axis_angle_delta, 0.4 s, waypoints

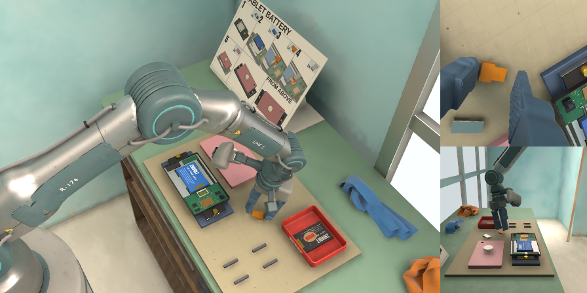R 575 -231 848, -11 25 -96, -36 89 27, 39. Base. Camera -26 -591 1885, 52 40 -75, 61 -80 -1

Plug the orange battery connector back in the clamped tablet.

position: 0.2 -0.4 -2.2; rotation: 0.85 0.41 0.32 0.1; gripper: 3.5
